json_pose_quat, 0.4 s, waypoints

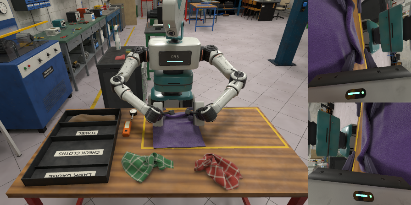R 343 -74 855, -81 24 -53, 55 0 -84, 35. L 342 81 856, -82 -21 -53, -55 1 84, 35. Base. Camera 1299 -106 1535, -85 -2 -53, -1 100 -2
{"right": {"position": [0.343, -0.074, 0.855], "rotation": [0.408, -0.659, -0.576, 0.261], "gripper": 0.035}, "left": {"position": [0.342, 0.081, 0.856], "rotation": [0.401, 0.652, -0.585, -0.268], "gripper": 0.035}, "base": [0.000, 0.000, 0.000]}

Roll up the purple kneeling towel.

{"right": {"position": [0.363, -0.074, 0.859], "rotation": [0.400, -0.662, -0.581, 0.253], "gripper": 0.042}, "left": {"position": [0.362, 0.081, 0.860], "rotation": [0.393, 0.656, -0.591, -0.258], "gripper": 0.043}}
